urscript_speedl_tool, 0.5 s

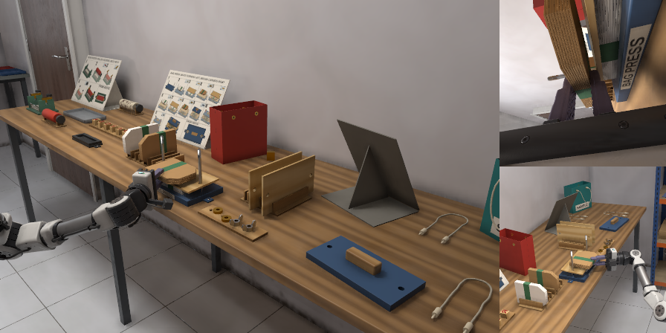R -277 485 1155, 23 -3 97, 1 100 3, 19. Base. Camera 550, 0 37 93, 100 1 0

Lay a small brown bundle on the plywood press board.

speedl(in_tool([0.001, -0.001, 0.000, 0.00, 0.00, -0.01]), a=5)
rq_move(180)
set_base([0.000, 0.000, 0.000])
